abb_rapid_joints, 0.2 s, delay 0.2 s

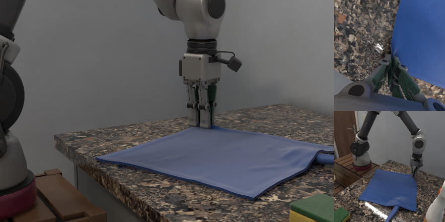R joints 73 22 115 0 43 -101, 334 -564 21, 0 1 -100, -46 89 0, 4. Camera -669 65 308, 86 -46 -22, -48 -88 -1
MoveAbsJ [73.4,22.4,114.6,0.3,43.2,-101.2], vmax, fine, tool0;
g_MoveTo 4.4;

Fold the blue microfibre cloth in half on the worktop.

MoveAbsJ [73.6,21.7,114.5,0.6,44.3,-101.6], vmax, fine, tool0;
g_MoveTo 5.9;
